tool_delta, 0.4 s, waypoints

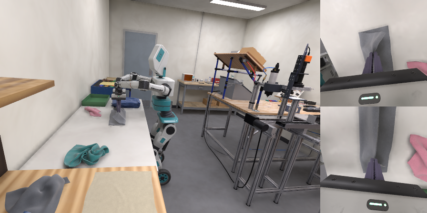R -404 525 1697, 0 100 0, -99 0 -11, 2. L -351 526 1473, 2 100 1, -98 3 -17, 4. Base. Camera 1455, 3 29 96, 100 -9 0

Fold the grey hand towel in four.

R504538506500500501498 L500539505497500501499 B500500500
